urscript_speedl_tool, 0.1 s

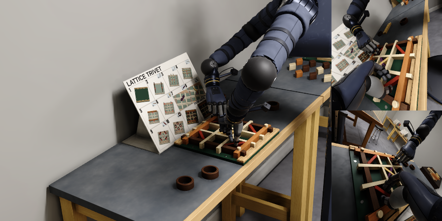R 176 822 1800, 1 100 -8, 15 -8 -99, 18, tips 15 30 124, 23 64 125, 7 64 125, -10 40 64, -22 39 57. L 207 820 1598, 0 100 5, 12 5 -99, 18, tips 14 -31 124, 24 -64 125, 6 -64 125, -10 -41 64, -21 -40 59. Base. Camera 866, -2 39 92, 100 6 0

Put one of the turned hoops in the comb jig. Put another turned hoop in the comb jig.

speedl(in_tool([0.000, 0.009, -0.054, 0.00, 0.00, 0.00]), a=5) # right
rq_move(205) # right
set_thumb([0.000, 0.000, 0.000]) # right
set_index([0.000, 0.000, 0.000]) # right
set_middle([0.000, 0.000, 0.000]) # right
set_ring([0.000, 0.000, 0.012]) # right
set_little([0.000, 0.000, 0.000]) # right
speedl(in_tool([0.001, -0.003, -0.052, 0.00, 0.00, 0.00]), a=5) # left
rq_move(207) # left
set_thumb([0.000, 0.000, 0.000]) # left
set_index([0.000, 0.000, 0.000]) # left
set_middle([0.000, 0.000, 0.000]) # left
set_ring([0.000, 0.000, 0.000]) # left
set_little([-0.001, 0.010, 0.010]) # left
set_base([0.000, 0.000, 0.00])
